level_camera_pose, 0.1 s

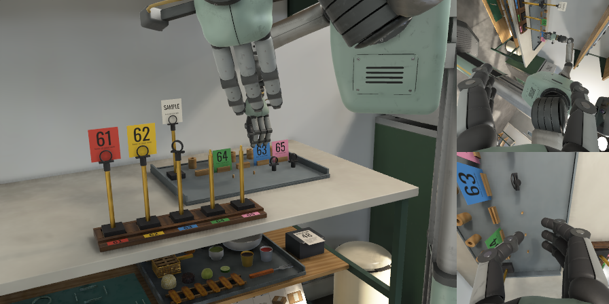R 79 389 1540, 0 100 0, 42 0 -91, 29, tips 0 -24 145, 23 23 147, 0 23 147, -23 23 147. L 24 31 601, 17 47 86, -9 -87 49, 126, tips 0 76 145, 23 -74 147, 0 -74 147, -23 -74 147. Base. Camera 527, -1 27 96, 100 3 0
R520597635500600500542500409029t500500500i500500500m500500500r500500500 L506508400517547586491413549126t500500500i500500500m500500500r500500500 B500500500

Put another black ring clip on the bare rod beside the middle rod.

Ri500501500 B466469501
